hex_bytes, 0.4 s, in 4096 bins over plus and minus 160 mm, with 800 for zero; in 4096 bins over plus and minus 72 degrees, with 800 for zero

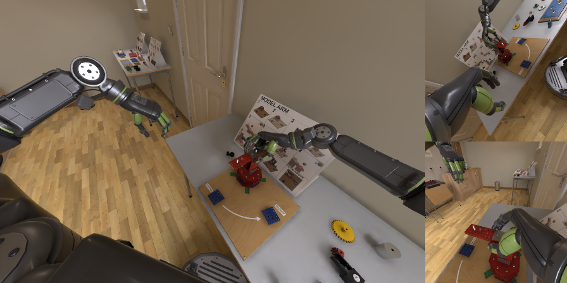R 145 406 343, -62 74 -27, -54 -16 82, 36, tips 14 20 124, 22 65 124, 5 76 125, -10 43 57, -22 41 52. L -197 320 367, 0 100 0, -99 0 -12, 40, tips 15 -19 125, 23 -74 125, 6 -75 126, -10 -40 66, -21 -39 60. Base. Head 18 44. Camera 1403, 0 70 71, 100 0 0

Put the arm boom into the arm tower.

8008008008008008007ED7FD81680080383980280D7C98018027FA83E7FF7F3847800800800800800800948800800800800800800800800800800800800800800800800800800800800
